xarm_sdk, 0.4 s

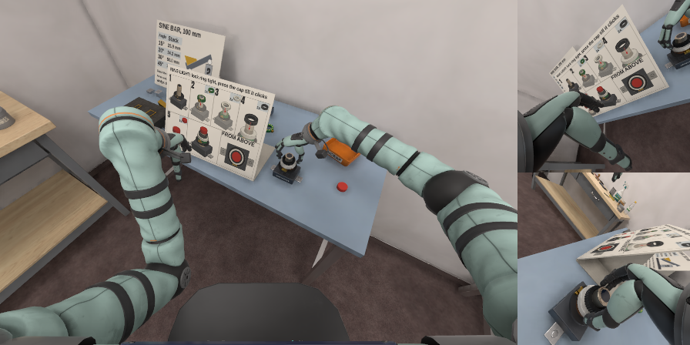R 548 -104 948, 0 -1 -100, 41 91 -1, 52, tips 13 7 104, 17 71 105, 3 72 105. L 432 193 1064, 0 0 -100, -100 0 0, 81, tips 13 10 103, 18 -89 104, 3 -90 105. Base. Head 0 50. Camera 91 -1 1464, 61 0 -79, 0 -100 0
right.set_servo_cartesian([548.1, -104.1, 947.7, -179.6, 0.0, 155.6])
right.set_gripper_position(549)
right.move_thumb(12.7, 7.0, 104.1)
right.move_index(17.4, 71.4, 105.5)
right.move_middle(3.1, 71.9, 105.2)
left.set_servo_cartesian([431.9, 192.7, 1064.2, 179.8, 0.0, -90.0])
left.set_gripper_position(850)
left.move_thumb(12.7, 10.3, 103.3)
left.move_index(17.8, -89.0, 104.3)
left.move_middle(3.4, -89.5, 105.2)
base.move(0.0, 0.0, 0.0)
head.move(-0.1, 50.0)

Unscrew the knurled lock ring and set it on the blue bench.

right.set_servo_cartesian([548.3, -102.8, 947.0, -179.8, 0.0, 107.0])
right.set_gripper_position(546)
right.move_thumb(12.7, 7.3, 104.1)
right.move_middle(3.1, 72.5, 105.2)
left.set_servo_cartesian([431.9, 192.7, 1064.3, 179.9, 0.0, -90.0])
